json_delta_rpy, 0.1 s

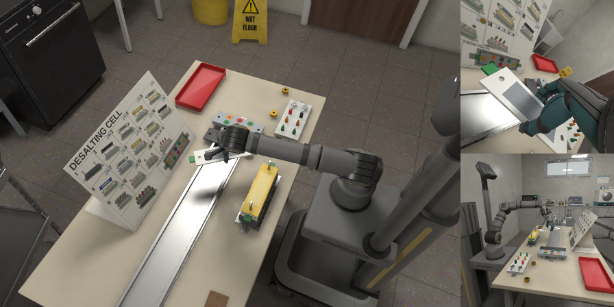R 481 147 134, 0 0 -100, 60 -80 0, 51, tips 13 6 105, 17 69 105, 3 69 105. Base. Camera 189 754 1033, 24 -54 -80, -92 -40 0

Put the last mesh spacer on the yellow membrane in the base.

{"arm": {"position": {"x": -10.3, "y": 2.9, "z": 2.2}, "rotation": {"roll": 0.0, "pitch": -0.1, "yaw": 4.0}, "grip": 0.45}}
